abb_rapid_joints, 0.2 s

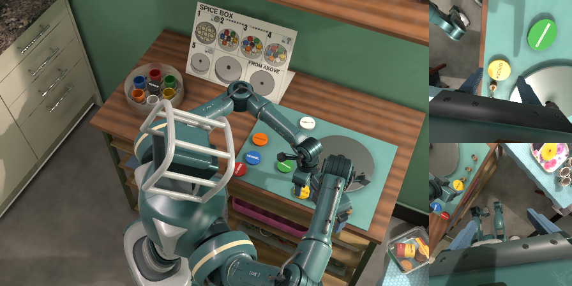R joints -15 139 44 107 140 -92 44, 351 -225 1132, 0 0 -100, 0 -100 0, 110. L joints 89 14 -91 89 -91 89 20, 450 0 861, 0 1 -100, 82 57 0, 73. Torso joints 309. Base. Camera -147 -690 2348, 22 54 -81, 90 -43 -4
T_ROB_R: MoveAbsJ [-14.7,138.8,43.7,107.1,140.4,-91.8,43.8], vmax, fine, tool0;
T_ROB_R: g_MoveTo 110.0;
T_ROB_L: MoveAbsJ [88.6,13.9,-91.0,89.3,-91.4,89.0,19.9], vmax, fine, tool0;
T_ROB_L: g_MoveTo 72.8;
Set_torso [309.1];
Set_base [0.0,0.0,0.0];

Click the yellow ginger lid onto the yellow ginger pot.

T_ROB_L: MoveAbsJ [87.6,13.4,-91.6,88.7,-92.5,87.8,19.8], vmax, fine, tool0;
T_ROB_L: g_MoveTo 70.0;
